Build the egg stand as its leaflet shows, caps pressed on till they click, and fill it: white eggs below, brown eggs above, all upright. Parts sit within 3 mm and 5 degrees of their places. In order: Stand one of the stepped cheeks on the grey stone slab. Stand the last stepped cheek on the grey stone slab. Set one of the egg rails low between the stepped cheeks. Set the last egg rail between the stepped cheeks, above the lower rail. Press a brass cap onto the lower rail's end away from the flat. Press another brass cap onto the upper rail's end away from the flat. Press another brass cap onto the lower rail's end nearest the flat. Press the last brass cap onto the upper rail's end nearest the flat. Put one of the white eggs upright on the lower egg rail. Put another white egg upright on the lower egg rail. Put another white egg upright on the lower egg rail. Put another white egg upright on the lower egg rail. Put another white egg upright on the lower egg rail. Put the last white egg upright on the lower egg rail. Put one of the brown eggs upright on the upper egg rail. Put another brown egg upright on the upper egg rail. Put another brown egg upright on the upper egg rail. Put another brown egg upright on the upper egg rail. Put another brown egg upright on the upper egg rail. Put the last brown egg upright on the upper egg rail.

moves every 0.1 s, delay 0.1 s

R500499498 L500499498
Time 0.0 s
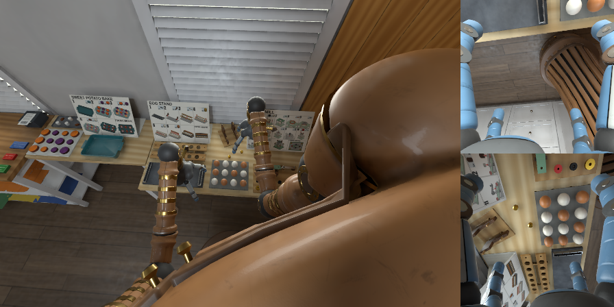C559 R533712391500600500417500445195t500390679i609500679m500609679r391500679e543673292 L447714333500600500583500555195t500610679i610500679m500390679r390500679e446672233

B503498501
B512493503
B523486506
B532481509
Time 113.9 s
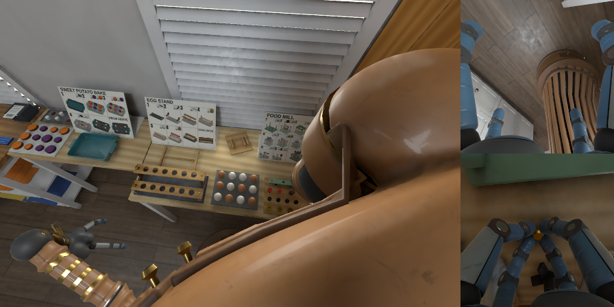C559 R674742350500600500447500585017t500482679i518500679m500519679r482499679e577663314 L360714258500600500494500600195t500610679i610500679m500390679r390500679e443674204

Rt500510495i485501491m500485492r514501492e505503489
R500499499500500500500e505502490
Rm501486492e505502490
Ri487500493e505502490
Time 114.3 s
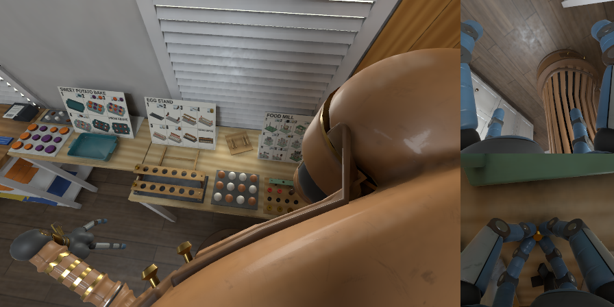C559 R674742350500600500447500585015t500484678i517500678m499518678r483500678e579664309 L360714258500600500494500600195t500610679i610500679m500390679r390500679e443674204

Re504502490
Re504501490
Re505501491
Re505501491
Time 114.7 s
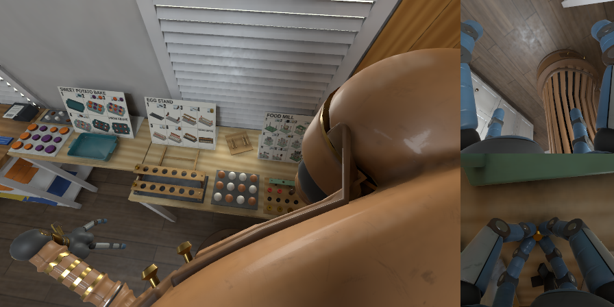C559 R674742350500600500447500585015t500484678i517499678m500518678r483500678e581665305 L360714258500600500494500600195t500610679i610500679m500390679r390500679e443674204

Re505501491
R496494500
R489488503
R476485508
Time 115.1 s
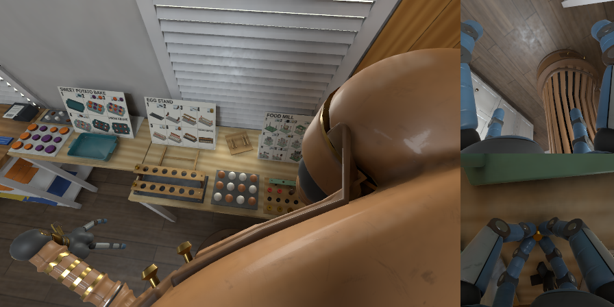C559 R673740351500600500447500585015t500484678i517499678m500518678r483500678e582665301 L360714258500600500494500600195t500610679i610500679m500390679r390500679e443674204

R460486512
R448487514
R441489513
R439490510
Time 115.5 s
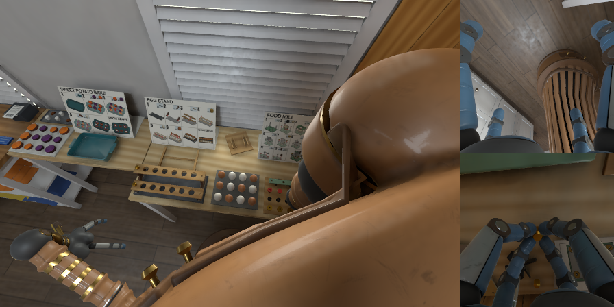C559 R654734357501600500447501585015t500484678i517499678m500518678r483500678e571669297 L360714258500600500494500600195t500610679i610500679m500390679r390500679e443674204

R438491507500499501500
R436492504
R434494500
R433495496500499501500
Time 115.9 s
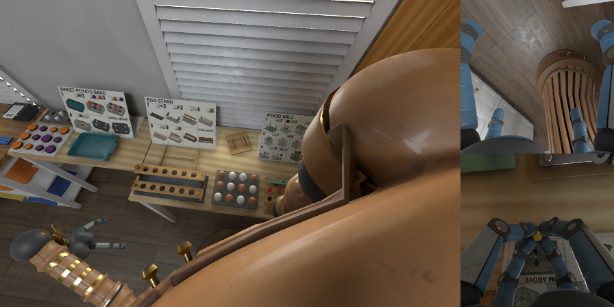C559 R627730360501600500446501584015t500484678i517499678m500518678r483500678e557673287 L360714258500600500494500600195t500610679i610500679m500390679r390500679e443674204

R435495493
R437495491500499502500e473500472
R439494490
R440494488500499501500
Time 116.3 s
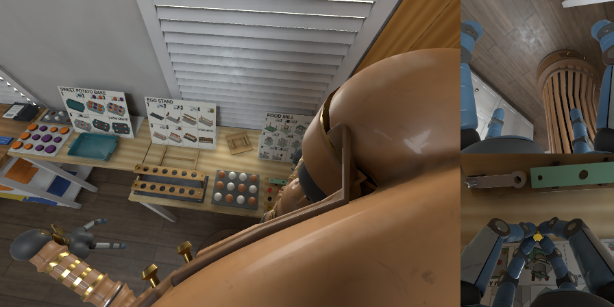C559 R598728358501600500445500584015t500484678i517499678m500518678r483500678e544674273 L360714259500600500494500600195t500610679i610500679m500390679r390500679e443674204

R439493485
R438492483500499501500
R437491482500498501500e479492469
R437492481e480491470
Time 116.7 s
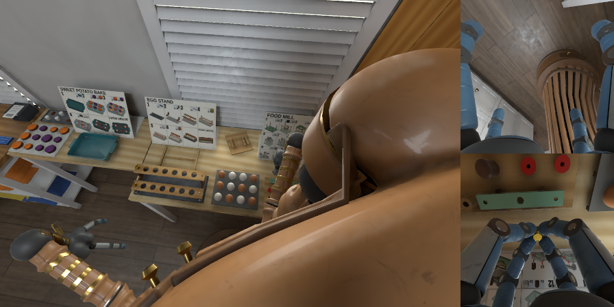C559 R571725352501600500444500583015t500484678i517499678m500518678r483500678e534672258 L360714259500600500494500600195t500610679i610500679m500390679r390500679e443674204

R437494481499499501500e483490470
R439496480e478488472
R440495478500499501500i487502493r513500493e467485473
R440494478e459481474
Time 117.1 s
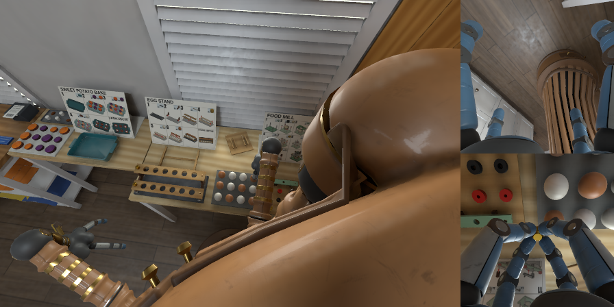C559 R543722344501600500442501582015t500484678i517499678m500518678r483500678e524668245 L360714259500600500494500600195t500610679i610500679m500390679r390500679e444674204

R441493480500499501500e458479477
R442494482e465478478
R442495482500499501500e466476478
R441495482500498501500e473477479
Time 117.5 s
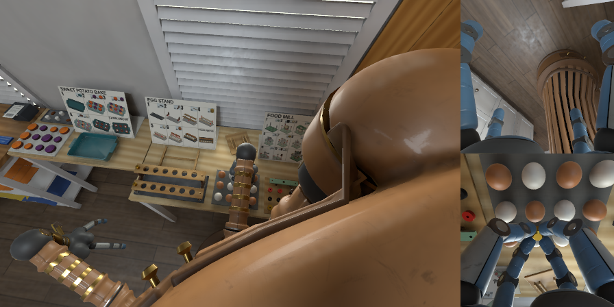C559 R517719335501600500441500581015t500484678i517500678m500518678r483499678e508659234 L361714259500600500494500600195t500610679i610500679m500390679r390500679e444674204

R441495482e476478480
R441495483e471474482
R441494485e473476486
R443494488501499501500e482482490
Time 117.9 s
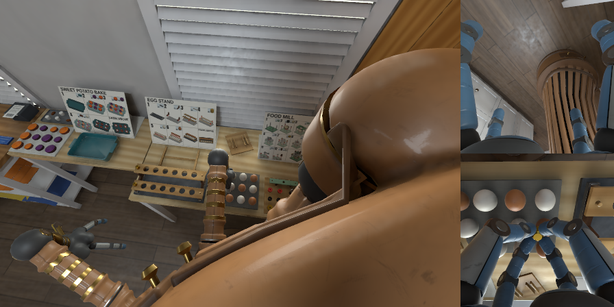C559 R489717328500600500440500580015t500484678i517500678m500518678r483499678e495648225 L361714259500600500494500600195t500610679i610500679m500390679r390500679e444674204

R447496488e487487492
R456498491e489490496
R468501494
R481502497500500501500
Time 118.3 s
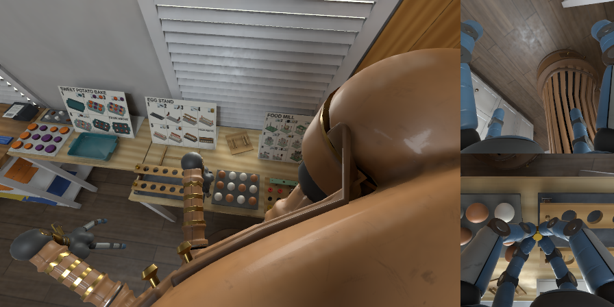C559 R468716324500600500440500580015t500484678i517500678m500518678r483499678e488641222 L361714259500600500494500600195t500610679i610500679m500390679r390500679e444674204

R494501499
hold
R502499500
hold
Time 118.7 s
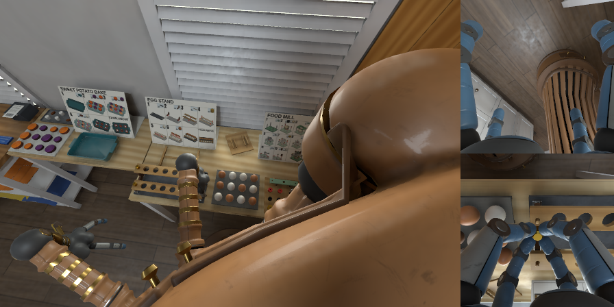C559 R464716324500600500440500580015t500484678i517500678m500518678r483499678e487640222 L361714259500600500494500600195t500610679i610500679m500390679r390500679e444674204

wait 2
R503500500
hold
R502500500
Ri487500493m500485492r513502493
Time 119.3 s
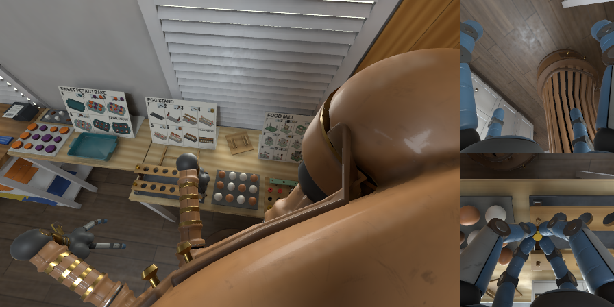C559 R465716324500600500440500580015t500484678i517500678m500518678r483499678e487641222 L361714259500600500494500600195t500610679i610500679m500390679r390500679e444674204

hold
R501501500
R501506499
R501512499t500505498i491501496m500490495r508501496
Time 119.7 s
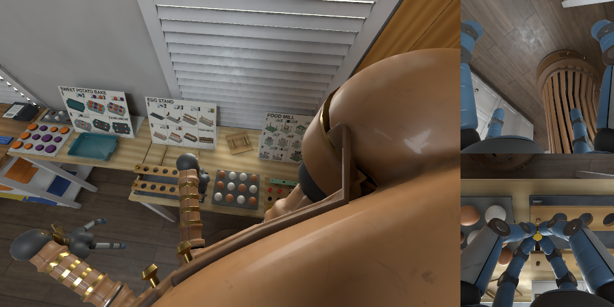C559 R464717324500600500440500580015t500484678i517499678m500518678r483500678e487641222 L361714259500600500494500600195t500610679i610500679m500390679r390500679e444674204

R500514500500500500500
R500513500t500506497
R501507499i491501495
R501502499
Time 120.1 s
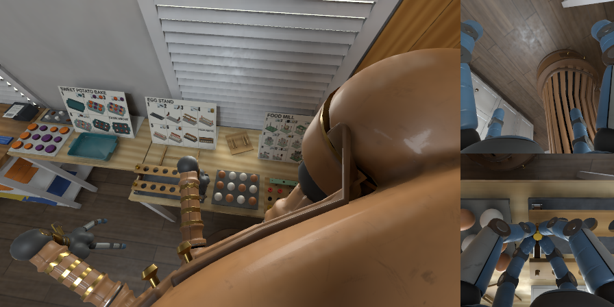C559 R464723324500600500440500580015t500483679i517499679m500518678r483500678e488642223 L361714259500600500494500600195t500610679i610500679m500390679r390500679e444674204

hold
hold
hold
R502500499
R502501499
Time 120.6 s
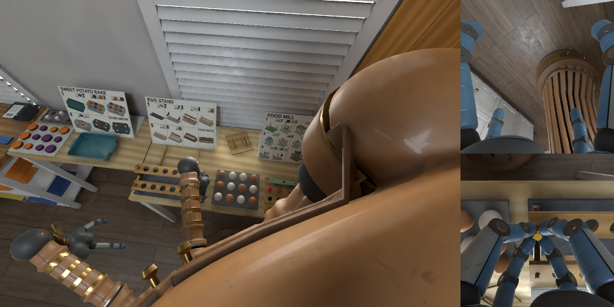C559 R464723324500600500440500580015t500484678i517499679m500518679r483500678e489642223 L361714259500600500494500600195t500610679i610500679m500390679r390500679e444674204

R502502500
R501503500
R501503500
hold
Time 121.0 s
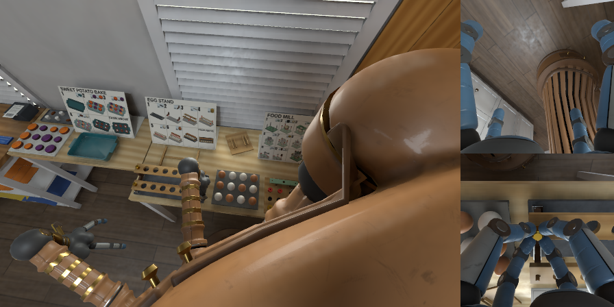C559 R464725323500600500440500580015t500484678i517499678m500518679r483500678e489642223 L361714259500600500494500600195t500610679i610500679m500390679r390500679e444674204

hold
hold
R501503500t500509495i485502492m500484491r514501493
R501506500t500512493i481502489m500480488r518501490
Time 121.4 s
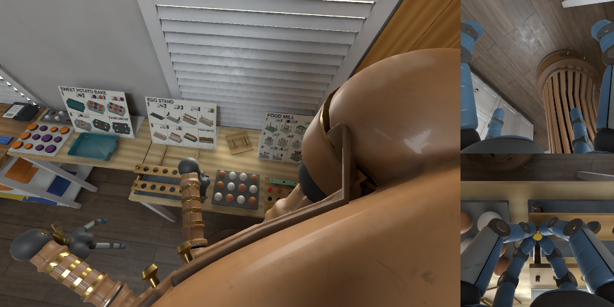C559 R464725324500600500440500580015t500484678i517499678m500518678r483500678e489643223 L361714259500600500494500600195t500610679i610500679m500390679r390500679e444674204

R501507500m500479487r518501489
R501506500t500512493
R501506500t500514492i479501487m500477486r520501488
Rt500516490i476501485m500475484r522501486
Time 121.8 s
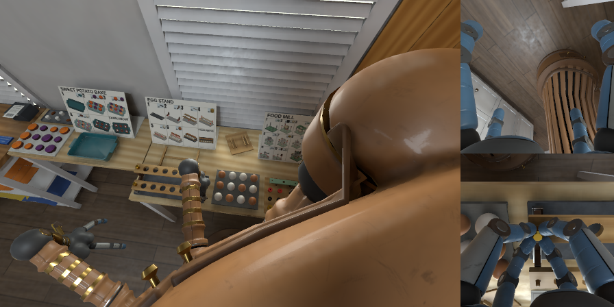C559 R464727324500600500440500580014t500484678i517500678m500518678r484499677e489643224 L361714259500600500494500600195t500610679i610500679m500390679r390500679e444674205

Rt500518489i473501483m500472482r525501484
hold
R502504500
R502499500e496497500
R502495500e495496500
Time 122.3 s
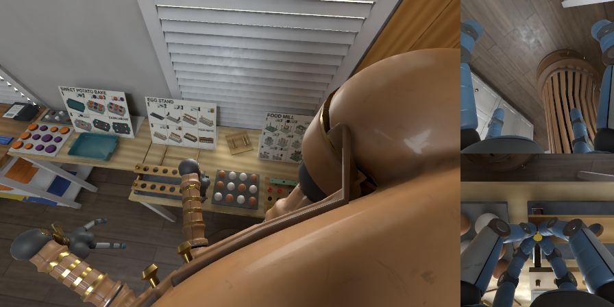C559 R464727324500600500440500580013t500485678i517499678m499517678r484499677e490643224 L361714259500600500494500600195t500610679i610500679m500390679r390500679e444674205

R501494500t500515491i477502485m501475485r522501487e498498500
Rt500512493i481502489m501480488r517501490
hold
hold
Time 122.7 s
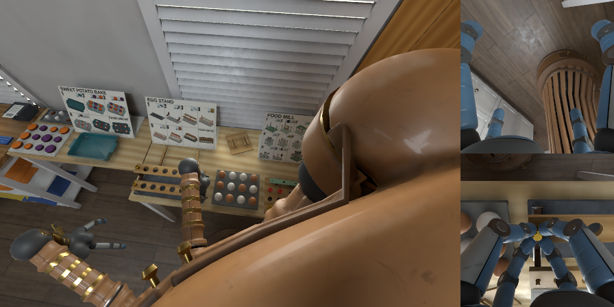C559 R464726324500600500440500580014t500484678i517500678m499518678r483499678e489642223 L361714259500600500494500600195t500610679i610500679m500390679r390500679e444674204

Rt500513492i480501488m501478487r519501489
Rt500509495i486501492m501484491r513501493
R502501500t500503499i495500498m500494498r505500498
R502503500t500499500i501500500m500501500r499500500
Rt500499500i501500500
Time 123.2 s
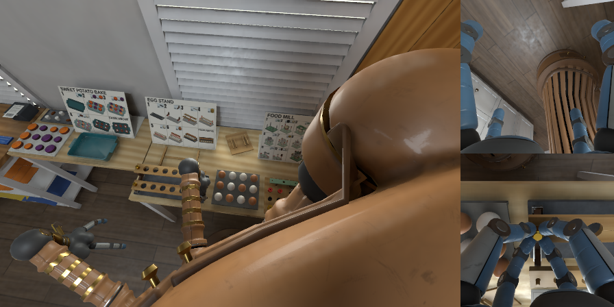C559 R464726324500600500440500580016t500483679i518500679m499519679r483499678e489642223 L361714259500600500494500600195t500610679i610500679m500390679r390500679e444674204

Rt500499499i501500499m500502499r498500499
Rt500498499i502500499m500502499r498500499
Rt500494500i506500500m500506500r494500500
Rt500493500i506500500
Rt500495501m500504501
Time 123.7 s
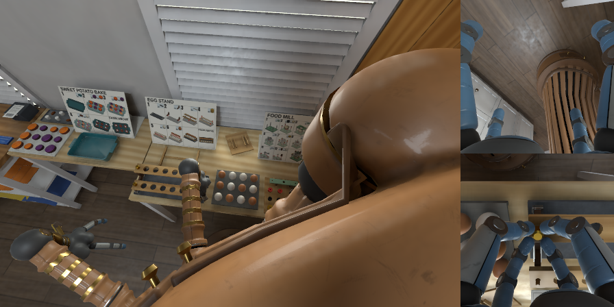C559 R464726324500600500440500580023t500480678i521500678m499522678r479499678e489643223 L361714259500600500494500600195t500610679i610500679m500390679r390500679e444674204

R501493500r497501501
R501482499
R510472501501500501500m501500500
R524468505502500503500
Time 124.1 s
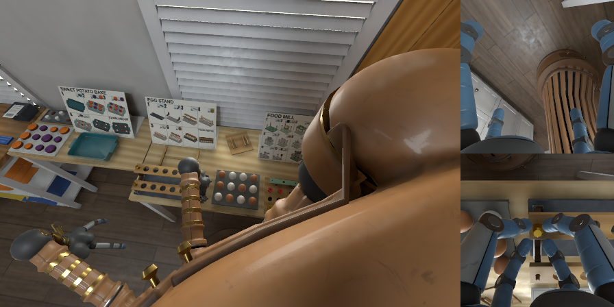C559 R464723324500600500440500580031t500475679i525500678m499526679r475500679e489642223 L361714259500600500494500600195t500610679i610500679m500390679r390500679e444674204

R540472508502500504500t500499500e506502497
R554481511e508507503
R562488514501499500500e510513510
R564492516e511517515
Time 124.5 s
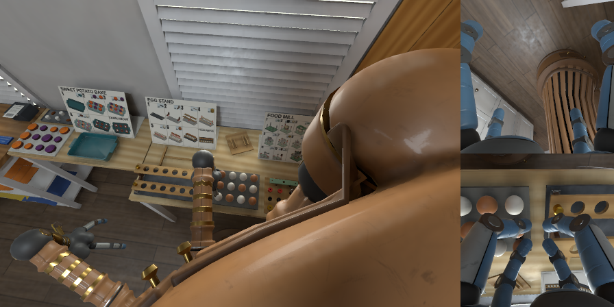C559 R480711327495600503440495580032t500474679i525500678m500526679r474500679e492643221 L361714259501600500494500600195t500610679i610500679m500390679r390500679e444674204

R564495515500498499500e511519520
R564496514499498498500e512520523
R564496514500498498500e514521525
R564497514501497499500e515520526
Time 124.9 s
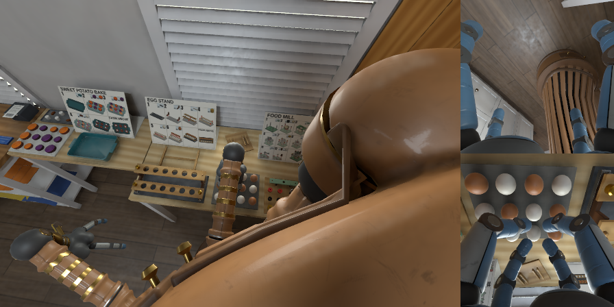C559 R508708333496600504438495578032t500474679i525500678m500526679r474500679e497651229 L361714259501600500494500600195t500610679i610500679m500390679r390500679e444674204

R565498513501497499500e516520527
R565499513502498499500e518519527
R565499513503498499500e520518527
R565498513503498498500e522518528
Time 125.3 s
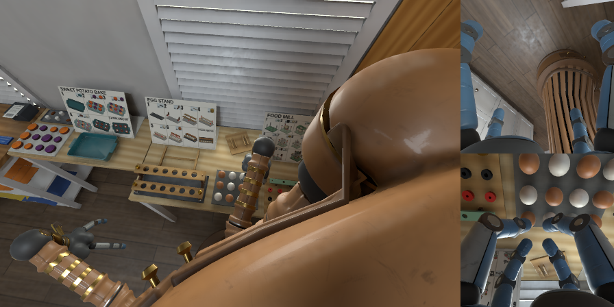C559 R536707339497600506434494575032t500474679i525500678m500526679r474500679e503659240 L361714259501600500494500600195t500610679i610500679m500390679r390500679e444674204

R565497513503498497500e524518529
R564496514502498496500e528517531
R563496515501498496500e531516532
R564498514501497497500e534514532
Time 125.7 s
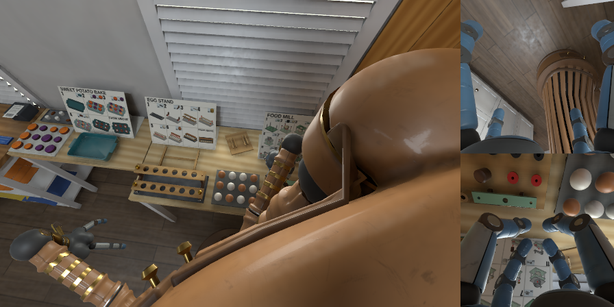C559 R564706345500600510431493572032t500474679i525500678m500526679r474500679e514667253 L360714259501600500494500600195t500610679i610500679m500390679r390500679e444674204

R564498513501497497500e535512531
R562497513501498496500e536510530
R560497512500498496500e538508529
R560497512500498497500e540505529
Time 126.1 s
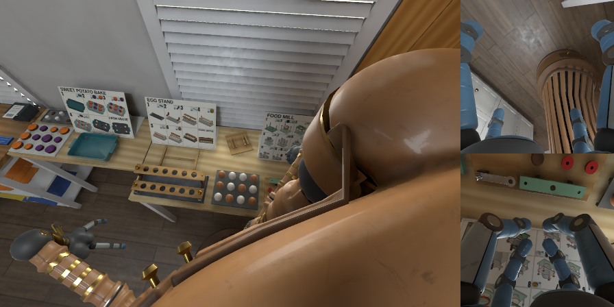C559 R592705351504599511428495569032t500474679i525500678m500526679r474500679e530673267 L360714258500600500494500600195t500610679i610500679m500390679r390500679e443674204

R561497513499498498500
R564498513498498498500
R565498513498498499500
R564498512498498499500
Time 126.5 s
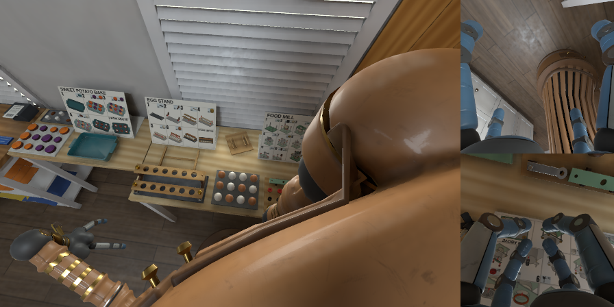C559 R619704357506599509425499567032t500474679i525500678m500526679r474500679e550674280 L360714259500600500494500600195t500610679i610500679m500390679r390500679e443674204

R562497513498498499500
R560497514498498500500
R560497517498498501500
R561497522498498501500
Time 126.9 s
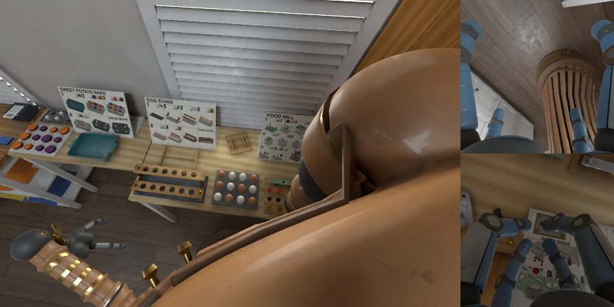C559 R647704363505600505423501564032t500474679i525500678m500526679r474500679e571670294 L360714258500600500494500600195t500610679i610500679m500390679r390500679e443674204

R558498528498498501500
R552498535498499501500
R538498542498500502500
R518499547499500502500
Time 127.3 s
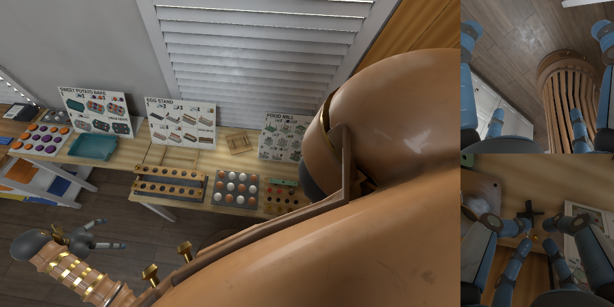C559 R672704375500600501421500562032t500474679i525500678m500526679r474500679e594657310 L360714258500600500494500600195t500610679i610500679m500390679r390500679e443674204

R503501548499500501500
R496504543499500501500
R493511534499500501500
R493521525
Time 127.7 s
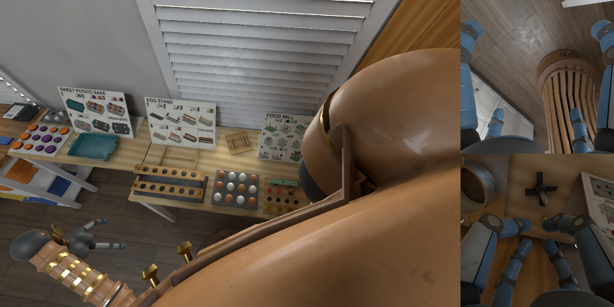C559 R677705395496600497421498562032t500474679i525500678m500526679r474500679e605643325 L360714258500600500494500600195t500610679i610500679m500390679r390500679e442674204

R494530516500500500500
R495535508
R493536504
R490537505
